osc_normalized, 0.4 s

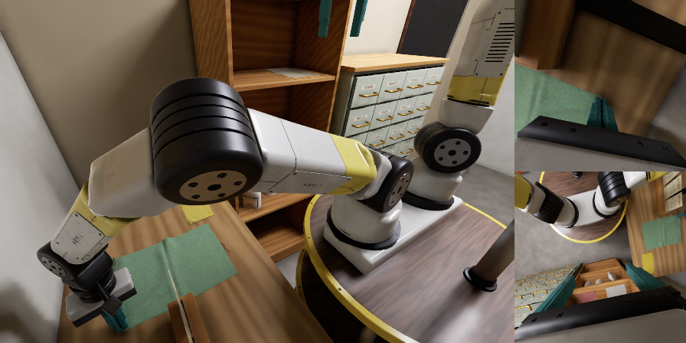R 355 30 1359, 0 0 -100, 0 100 0, 110. L 243 716 771, 0 0 -100, -14 99 0, 2. Camera -147 581 1363, 73 -44 -53, -51 -86 1

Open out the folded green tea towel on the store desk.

[0.000, 0.000, 0.000, 0.000, 0.000, 0.000, -1.00, 0.001, -0.003, 0.000, 0.000, 0.000, 0.000, 0.45]
